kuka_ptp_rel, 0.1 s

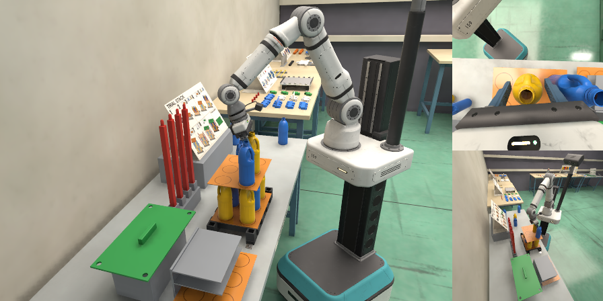R joints 13 25 108 12 68 24, 487 -51 320, -27 26 -93, 69 72 0, 70. Torso joints 549. Base. Camera 1151 886 868, -45 -78 -43, -85 52 -5

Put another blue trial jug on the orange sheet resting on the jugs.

PTP_REL {A1 0.00, A2 -0.19, A3 -0.12, A4 -0.03, A5 0.31, A6 0.07}
